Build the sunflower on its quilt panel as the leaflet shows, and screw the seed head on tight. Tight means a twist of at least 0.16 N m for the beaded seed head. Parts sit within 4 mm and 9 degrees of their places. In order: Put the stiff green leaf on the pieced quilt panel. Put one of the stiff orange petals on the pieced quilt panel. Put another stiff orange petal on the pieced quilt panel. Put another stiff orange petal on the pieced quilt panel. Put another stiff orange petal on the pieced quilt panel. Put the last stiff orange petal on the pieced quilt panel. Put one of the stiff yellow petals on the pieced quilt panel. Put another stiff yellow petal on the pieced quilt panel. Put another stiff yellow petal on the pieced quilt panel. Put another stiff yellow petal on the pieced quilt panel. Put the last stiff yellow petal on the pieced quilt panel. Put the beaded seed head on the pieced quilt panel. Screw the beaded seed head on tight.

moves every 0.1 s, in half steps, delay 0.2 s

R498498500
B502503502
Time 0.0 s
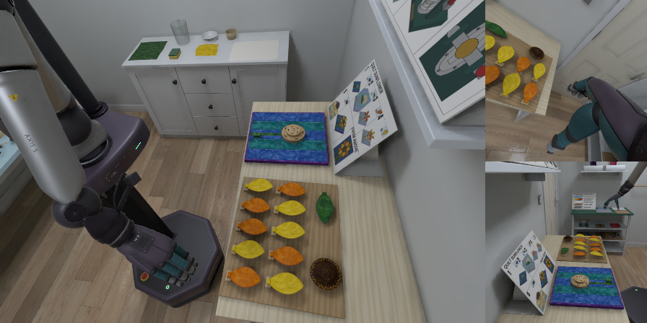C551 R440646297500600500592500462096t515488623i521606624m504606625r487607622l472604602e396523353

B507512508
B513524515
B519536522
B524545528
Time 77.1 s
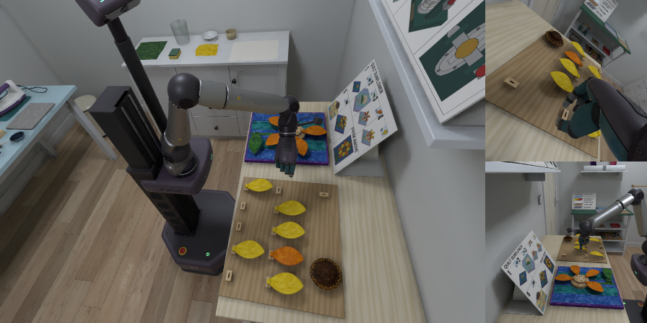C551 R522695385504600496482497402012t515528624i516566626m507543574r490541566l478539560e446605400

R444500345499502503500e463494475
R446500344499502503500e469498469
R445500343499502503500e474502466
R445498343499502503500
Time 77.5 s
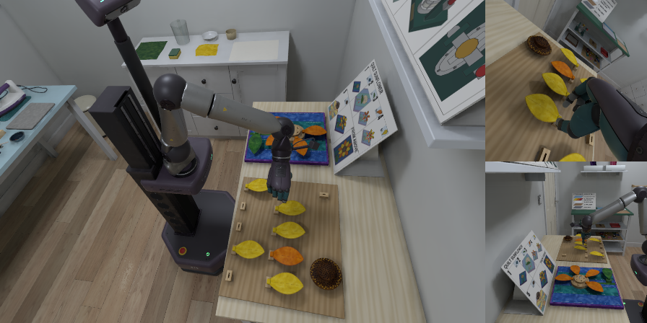C551 R513695359502600496481497402012t515528624i516566626m507543574r490541566l478539560e437603397

R444498345499502503500
R447500351
R454512379498502501500
R463528411
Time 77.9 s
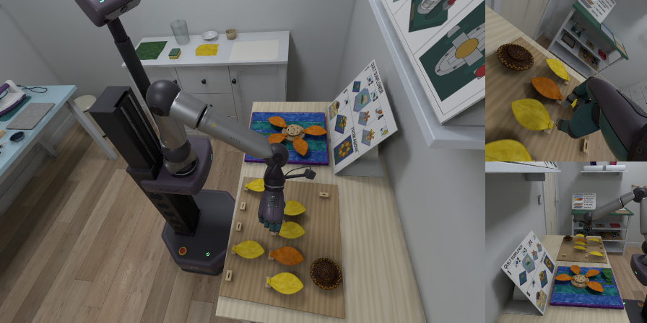C551 R504695333500600497480497402012t515528624i516566626m507543574r490541566l478539560e433603391

R476544449e508516466
R488552475498500501500
R495544491
R499532498
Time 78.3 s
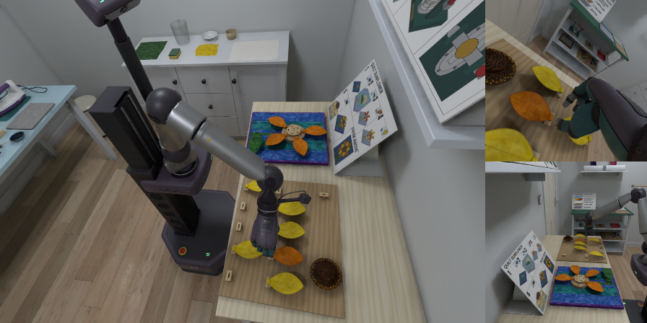C551 R499700318499600496480496402012t515528624i516566626m507543574r490541566l478539560e434606386

R498516501
hold
hold
hold
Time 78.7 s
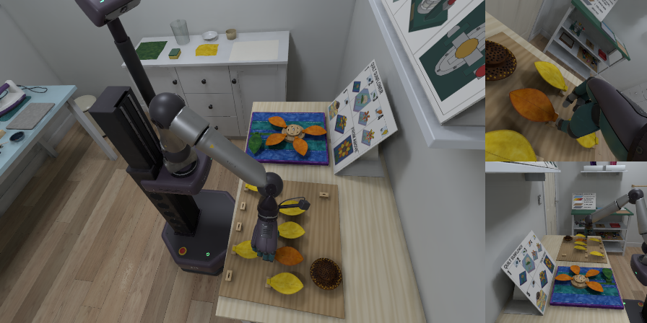C551 R498705317499600496480496402012t515528624i516566626m507543574r490541566l478539560e436607383

hold
hold
R499498503
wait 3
R500510504
R502520508500496500500
R501530506
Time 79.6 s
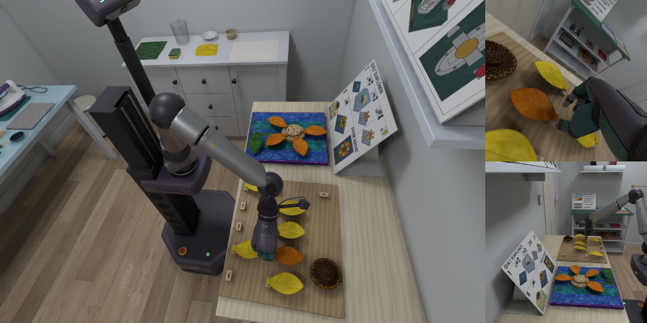C551 R498705318499600496480496402012t515528624i516566626m507543574r490541566l478539560e436607383

R499530503
R498526501
R498518501
R498510501
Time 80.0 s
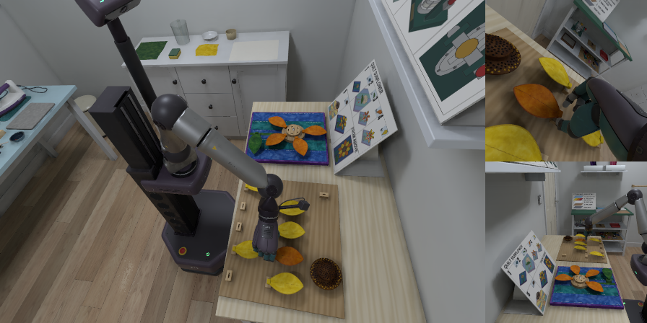C551 R499709319499600496481496402012t515528624i516566626m507543574r490541566l478539560e437608382

hold
hold
hold
Rt500505500i500495500
